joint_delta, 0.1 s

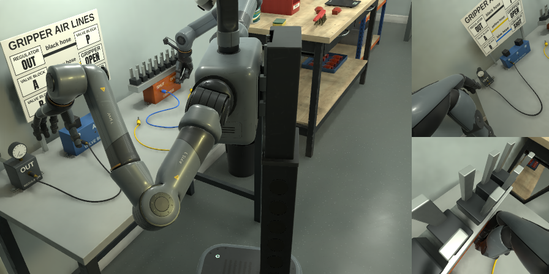R joints 74 122 -110 95 -76 48 -90, 383 -574 910, 29 45 -84, -16 -85 -51, 0, tips 16 44 122, 24 51 125, 6 48 123, -14 42 57. L joints 14 62 21 136 80 -99 18, 456 300 1139, 0 1 -100, -91 42 0, 96, tips 17 13 122, 29 -106 123, 6 -107 125, -18 -107 121. Torso joints 653. Base. Camera -121 1115 1687, 19 -83 -53, -98 -19 -6

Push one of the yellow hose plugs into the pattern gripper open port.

R500500502497506508481500t505526487i499484493m500489493r500500500 L500500498500499501500500 B500500500
